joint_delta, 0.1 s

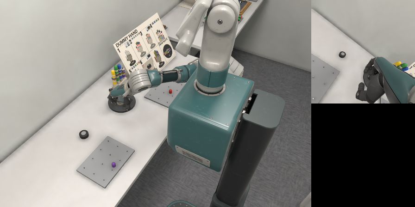R joints 28 45 -48 129 20 -88 60, 459 -119 946, 1 0 -100, 100 -4 1, 17, tips 17 24 107, 17 70 108, 6 43 74, -10 40 66, -21 39 59. Torso joints 776. Base. Camera -84 516 1809, 35 -61 -71, -87 -50 0

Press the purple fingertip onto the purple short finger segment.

R483446457493431480522501t500499501i500500500m500500500r500500500l500500499 B500500500
